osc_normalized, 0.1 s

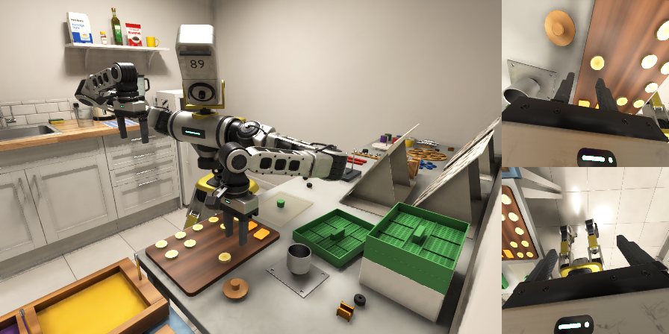R 281 -111 261, 0 0 -100, 0 -100 0, 110. L 351 371 88, 0 0 -100, -18 -98 0, 41. Base. Camera 809 716 486, -78 -51 -35, -55 83 0

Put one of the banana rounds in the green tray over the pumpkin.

[0.000, 0.000, 0.000, 0.000, 0.000, 0.000, -1.00, 0.019, -0.045, -0.062, 0.000, 0.000, 0.000, 0.26, 0.000, 0.000, 0.000]
